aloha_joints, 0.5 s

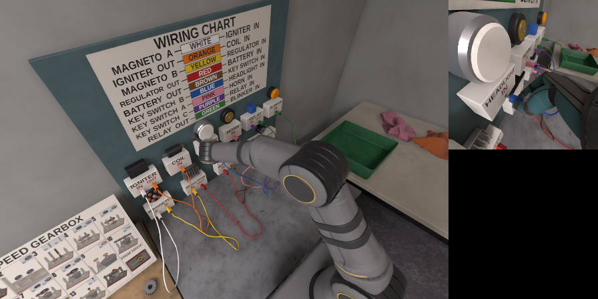R joints -7 30 0 91 126 -43 -33, 623 -33 238, 60 12 -79, 1 -99 -14, 2, tips 14 29 104, 13 50 106, 6 37 53. Torso joints 596. Base. Camera 124 252 800, 60 -40 -69, -62 -78 -8
[-0.116, 0.523, -0.001, 1.591, 2.194, -0.752, -0.570, 0.02, 0.014, 0.029, 0.104, 0.013, 0.050, 0.106, 0.006, 0.037, 0.053, 0.596, 0.000, 0.000, 0.000]

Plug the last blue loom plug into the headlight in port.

[-0.108, 0.541, 0.005, 1.559, 2.206, -0.761, -0.589, 0.00, 0.016, 0.040, 0.101, 0.015, 0.039, 0.101, 0.006, 0.037, 0.053, 0.596, 0.000, 0.000, 0.000]
